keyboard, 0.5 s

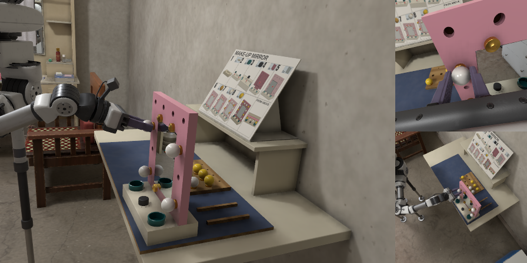R -127 264 911, 85 34 39, 42 0 -91, 32. Base. Camera 501, 2 28 96, 100 -7 0

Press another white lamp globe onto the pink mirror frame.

> a7 s3 x8
